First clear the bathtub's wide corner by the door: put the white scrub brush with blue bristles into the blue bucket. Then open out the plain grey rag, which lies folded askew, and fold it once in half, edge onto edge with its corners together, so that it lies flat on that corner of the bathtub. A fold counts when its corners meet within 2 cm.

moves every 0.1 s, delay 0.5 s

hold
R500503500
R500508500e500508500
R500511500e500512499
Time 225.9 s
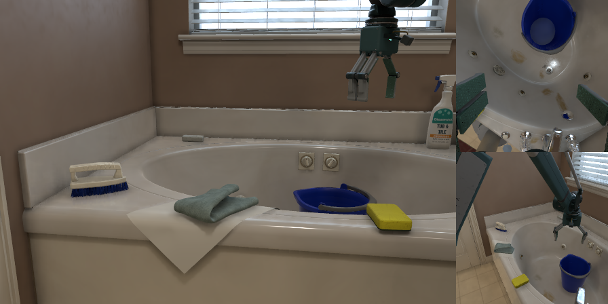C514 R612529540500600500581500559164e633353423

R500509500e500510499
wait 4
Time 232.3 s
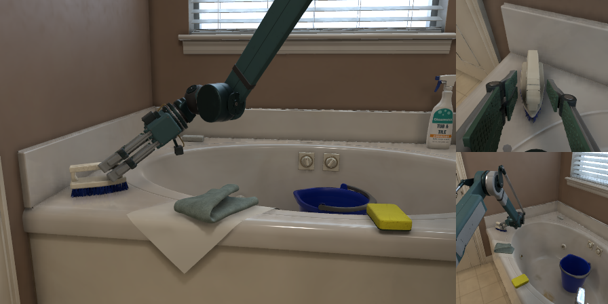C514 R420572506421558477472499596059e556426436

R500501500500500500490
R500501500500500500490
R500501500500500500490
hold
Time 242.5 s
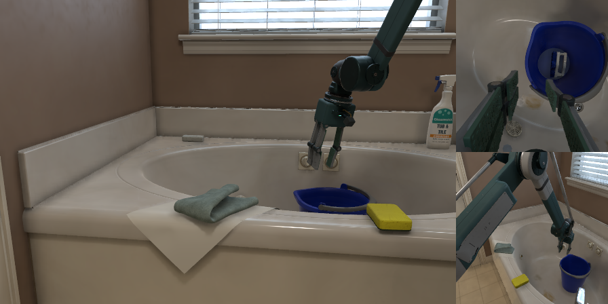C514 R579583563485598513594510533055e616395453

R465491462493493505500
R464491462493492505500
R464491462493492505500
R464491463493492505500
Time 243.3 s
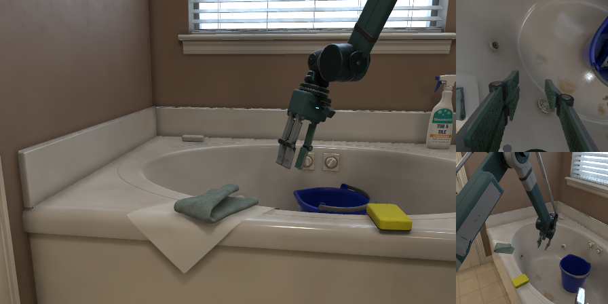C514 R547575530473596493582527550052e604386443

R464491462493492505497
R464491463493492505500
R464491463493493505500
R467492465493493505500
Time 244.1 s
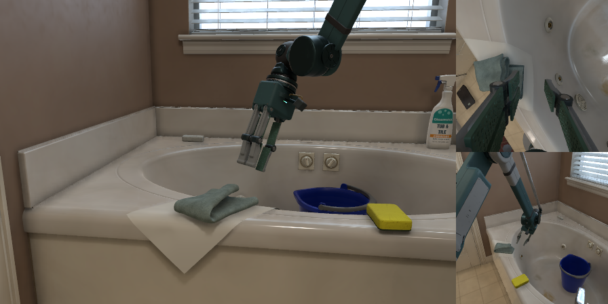C514 R515566497467590470565544561049e589383433

R494510496499496501500
R488521492499492501500
R487524491499492500500
R490520492499495500500
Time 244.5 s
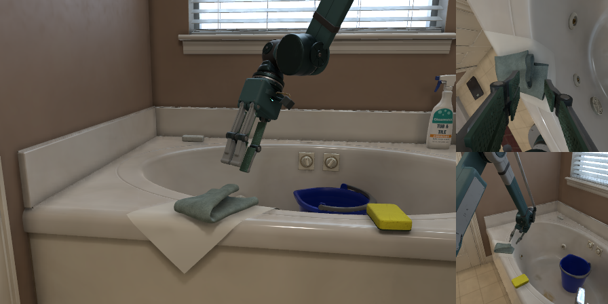C514 R508564489466587465561549562049e587383432

R493517493499497500500
R495514494500499500488
R495509494
R496505495500500500476
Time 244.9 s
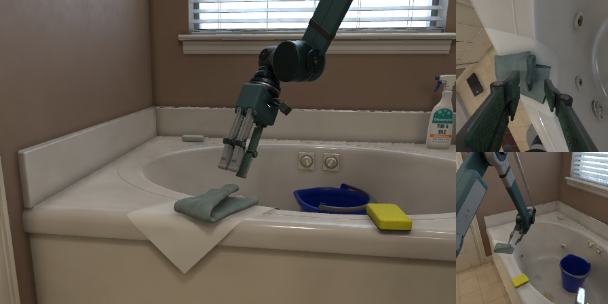C514 R504570487467586461555551566049e582390434

R496503495
R497502495500500500466
R497501496
R497499497500500500493
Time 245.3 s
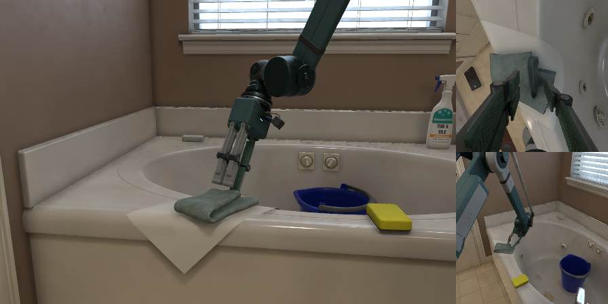C514 R501577484469586460553551568049e578395436

R497498496
R498498497
R499499498
hold
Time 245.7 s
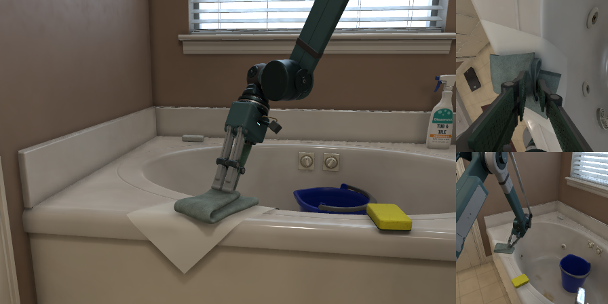C514 R499579482469586460553551568015e577395435

R500500500
hold
hold
hold
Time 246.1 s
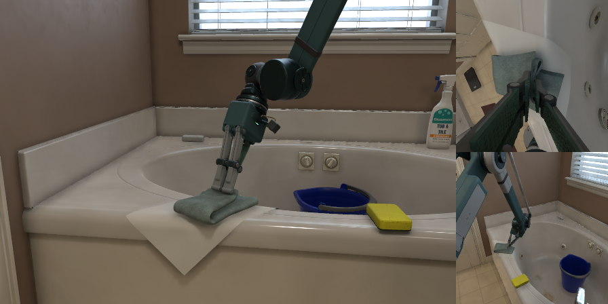C514 R498578480469586460553551568007e576395434

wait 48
R499486497505499499500
R497472493510497498500
R496466490513496497500
R496467491513496497500
R496463489512497498500
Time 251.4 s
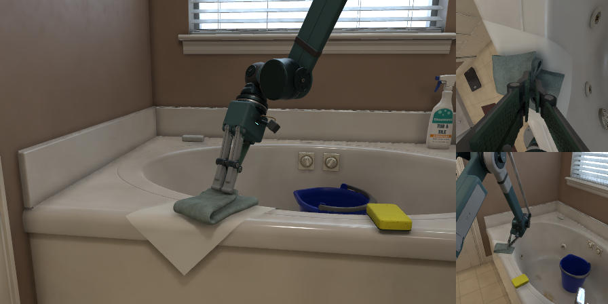C514 R498578480469586460553551568007e577395434

R495463489511497499500
R495462488511497500500
R496461489511497501500
R498460493510497500500
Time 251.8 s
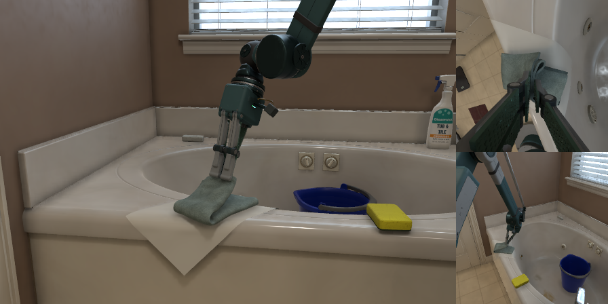C514 R497564477475593473551537578007e578378421

R500460500509498500500
R503461507509499500500
R507462513508499499500
R507463516508499499500
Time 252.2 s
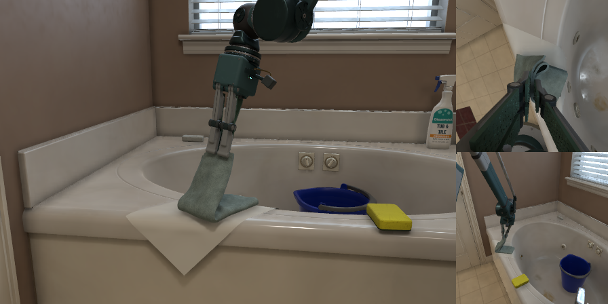C514 R495547472477596488547522585007e583362405

R508463517507500499500
R508462515506501499500
R507462514505502499500
R505461511504503500500
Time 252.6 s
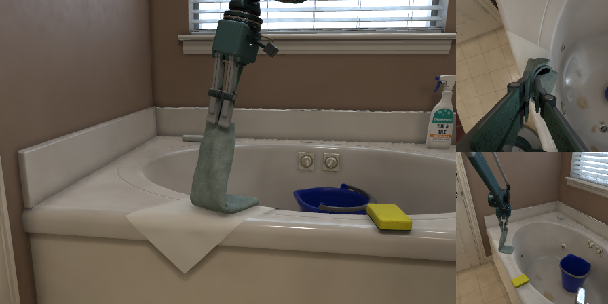C514 R496529474479598499545510589007e591351393

R504461510502504500500
R504460509501504500500
R503464508501504501500
R502477505501503501500
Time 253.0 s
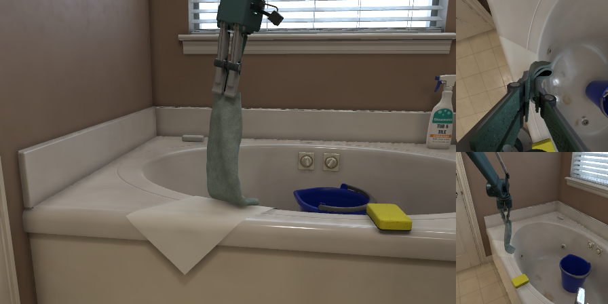C514 R500512481481598508546502589007e599344385

hold
hold
hold
hold
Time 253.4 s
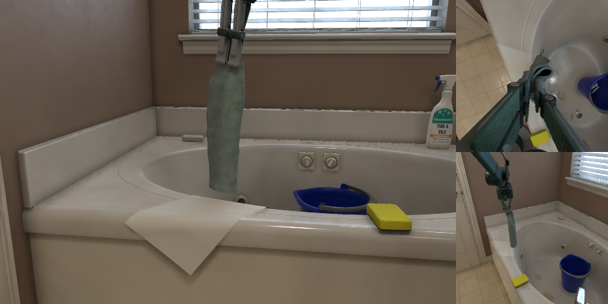C514 R502495485482598510551500586007e606339378

hold
hold
hold
hold
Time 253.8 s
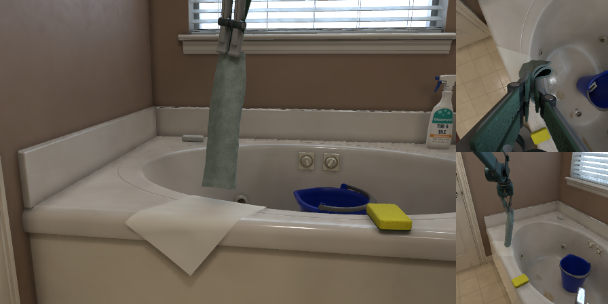C514 R502493485482598511552500586007e607338378

hold
hold
hold
hold
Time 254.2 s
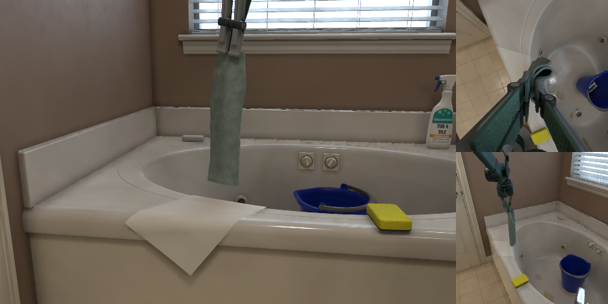C514 R502493485482598511552500586007e607338378

hold
hold
hold
hold
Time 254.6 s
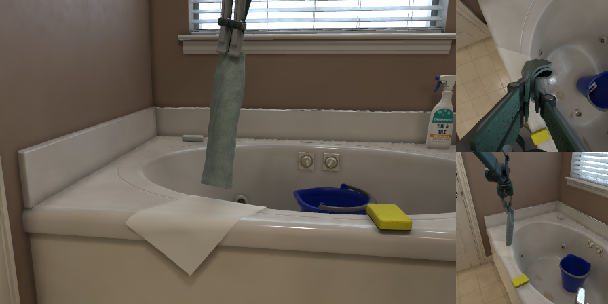C514 R502493485482598511552500586007e607338378

hold
hold
hold
hold
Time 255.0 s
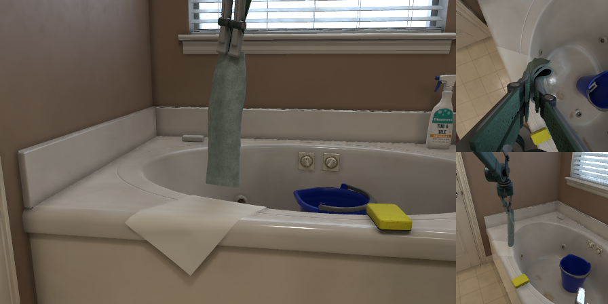C514 R502493485482598511552500586007e607338378

hold
hold
hold
hold
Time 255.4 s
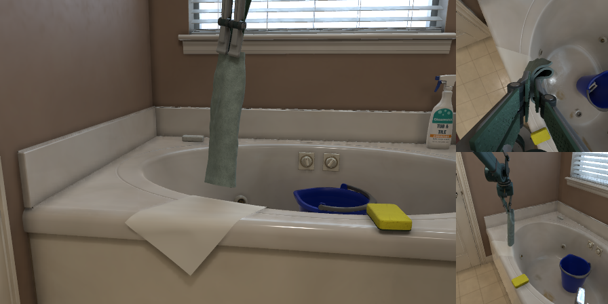C514 R502493485482598511552500586007e607338378

hold
hold
hold
hold
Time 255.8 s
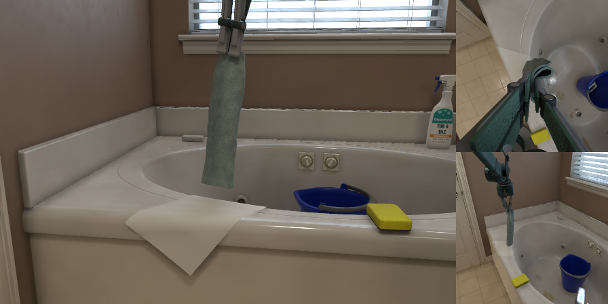C514 R502493485482598511552500586007e607338378

hold
hold
hold
hold
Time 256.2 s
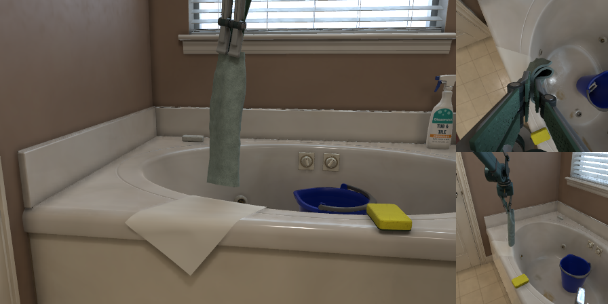C514 R502493485482598511552500586007e607338378

hold
hold
hold
hold
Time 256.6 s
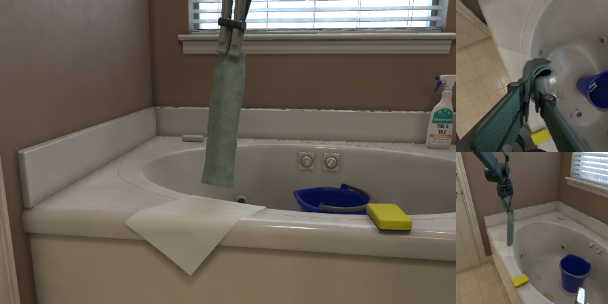C514 R502493485482598511552500586007e607338378

hold
R497500500500501500500
R480499504499507501500
R462499507498514502500
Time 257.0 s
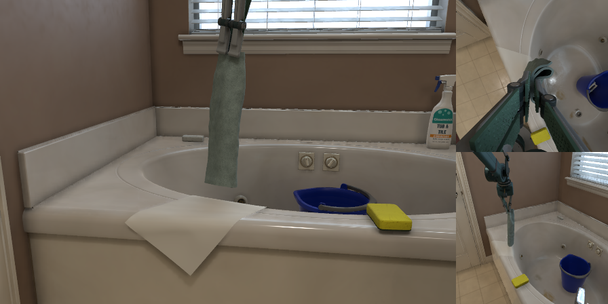C514 R502493485482598511552500586007e607338378

R455500509498517502500
R455499509498517503500
R454499509499517504500
R454499509499517504500
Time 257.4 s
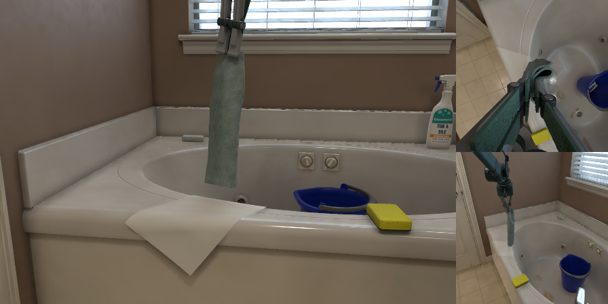C514 R498493486481598511556501583007e605339379

R455499509499516504500
R455499510499516504500
R456500510499515505500
R457501510499514505500
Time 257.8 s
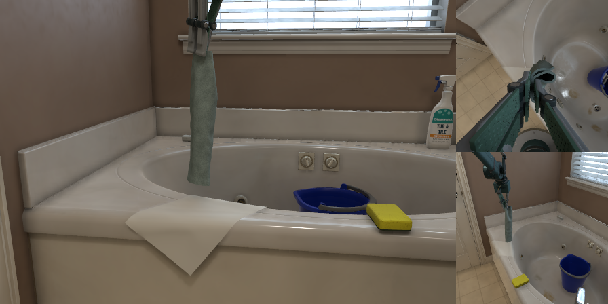C514 R478492490482598512575506565007e594346384

R459500510500513505500
R459500511500512505500
R460500511500511506500
R461502511500510506500
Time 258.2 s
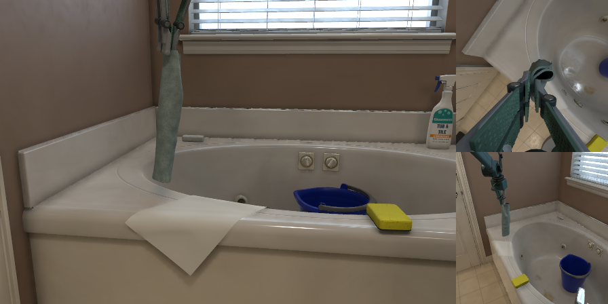C514 R458492495481597514589510545007e582354389

R462501511500509506500
R462502512501508507500
R463501512501508507500
R464501511501508506500
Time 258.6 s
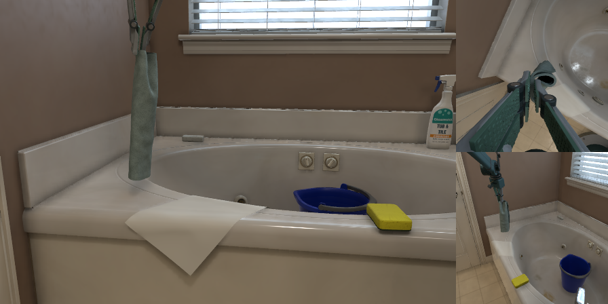C514 R439492500479597516595516527007e572363394

R464502512501507506500
R464502512501507507500
R464502513501508507500
R464502512501507507500
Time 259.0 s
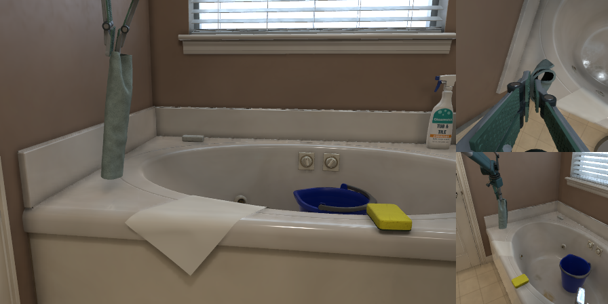C514 R423493505475595519596523513007e563372398

R463502512501507507500
R466502511501507506500
R479501507501504505500
hold
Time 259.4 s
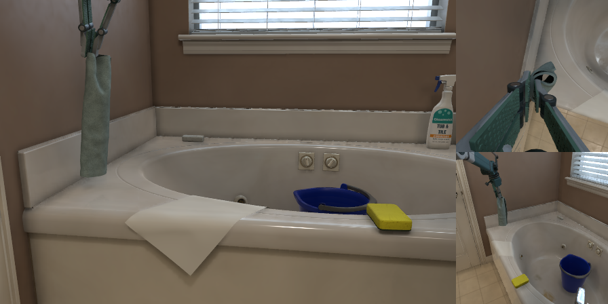C514 R407494510471593521596529502007e554383402

hold
hold
hold
hold
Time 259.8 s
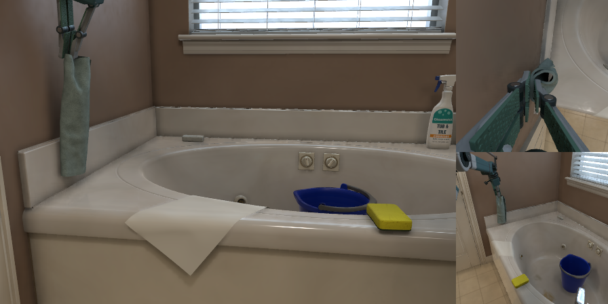C514 R393495515468592524593535493007e547395405

hold
R500500500
hold
hold
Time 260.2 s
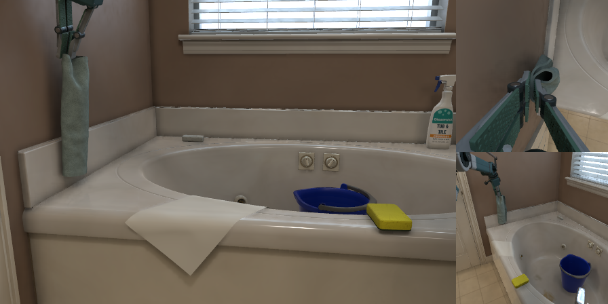C514 R393495515466591525593537494007e548393404

R501511500
R502522500
R503526500
R506523499
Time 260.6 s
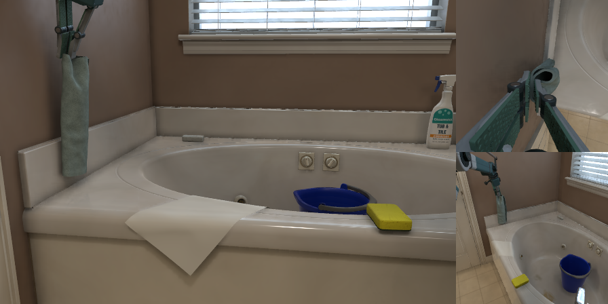C514 R393495515466591525593537494007e548393404

R513522498499500501500
R520519497499500502500
R525516496499499503500
R527515496499499503500
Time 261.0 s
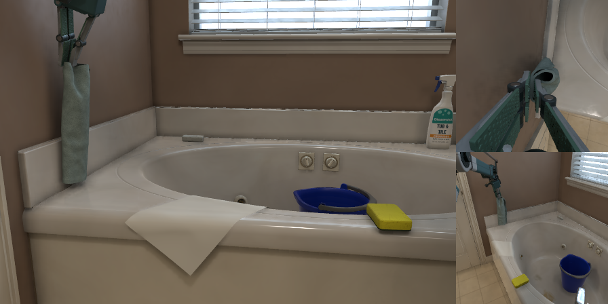C514 R394502515465590525593537494007e547395405

R528516497498500503500
R528519497498500503500
R528523496498500504500
R527525495498501505500
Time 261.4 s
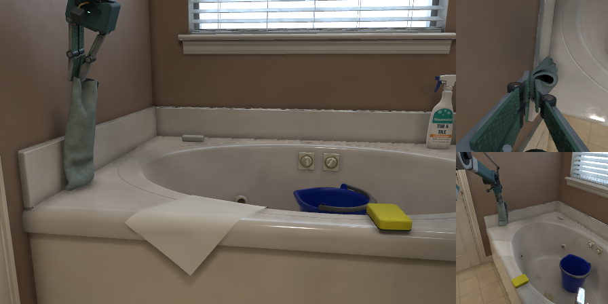C514 R402511513461589525591541494007e552389405

R527526497498501505500
R527527497498501505500
R527530496498501505500
R527531496498501505500
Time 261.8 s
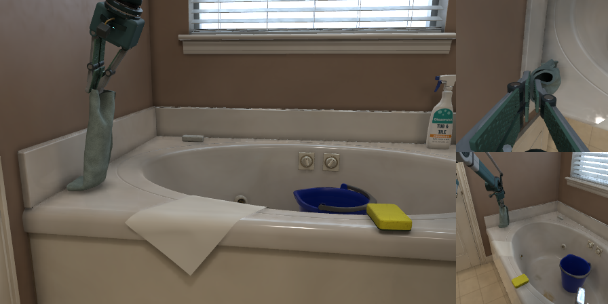C514 R415520511455586525587548494007e558382405

R527531496498501505500
R527531496498502505500
R527530496498502505500
R527530496498501505500
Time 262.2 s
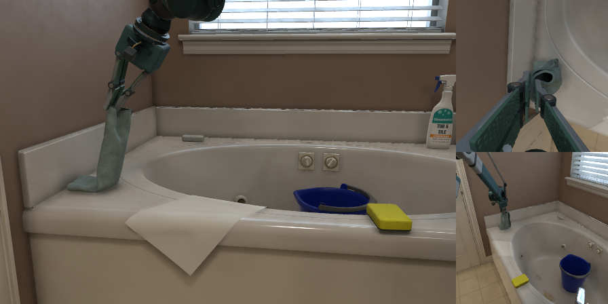C514 R427533509446580525582557492007e563380407

R526529496498501504495
R526528497497502504500
R526528496497502504500
R525528496498501503500
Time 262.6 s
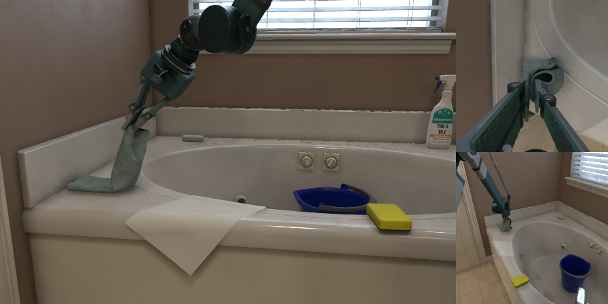C514 R439546507439574526575566489007e565382412

R525527497498501503500
R525527496498502503500
R524526496498502503500
R521524497498502503500
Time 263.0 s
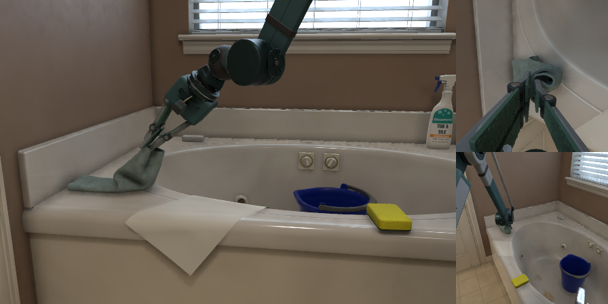C514 R451559505433569526568572486006e566387419

R519520498498501502500
R516518498498501501500
R515516498498502501500
R513515498498502501500
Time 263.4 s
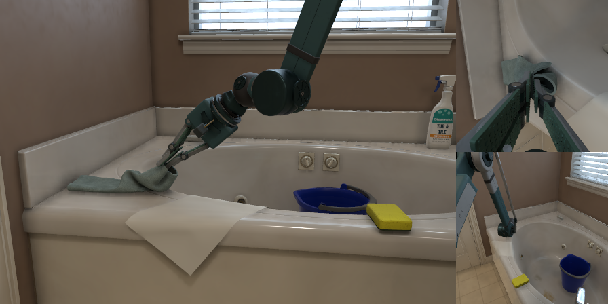C514 R462571503429564528562577483004e566395426

R508508499498501501500
hold
hold
hold
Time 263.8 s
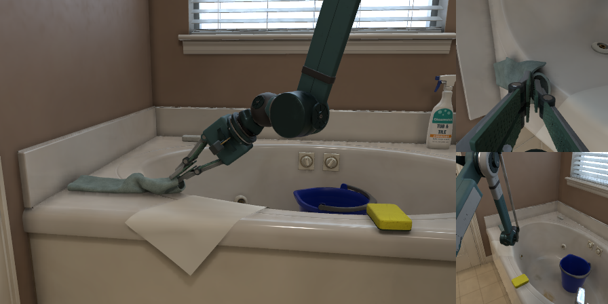C514 R470579502427562529558579480004e566401431

hold
R500500500500500500524
hold
hold
